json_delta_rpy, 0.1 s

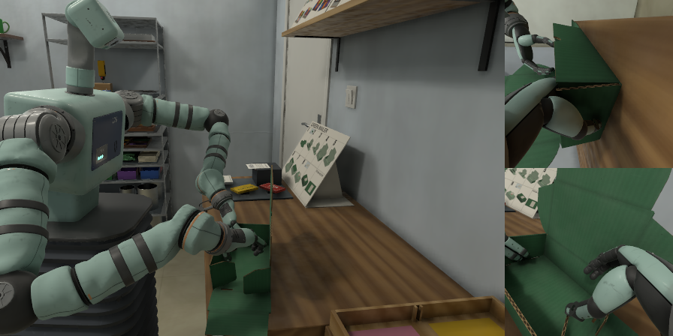R 470 -193 880, 2 54 -84, 93 29 21, 49, tips 13 8 105, 18 69 106, 4 70 105. L 474 -8 823, 65 -1 -76, -8 99 -9, 5, tips 11 -32 103, 18 -49 105, 4 -52 105. Camera 490 -896 1276, 0 96 -27, 100 1 2

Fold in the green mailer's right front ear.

{"right": {"position": {"x": 0.9, "y": -0.1, "z": 3.5}, "rotation": {"roll": -2.4, "pitch": 0.1, "yaw": 2.6}, "grip": 0.60}, "left": {"grip": 0.00}}
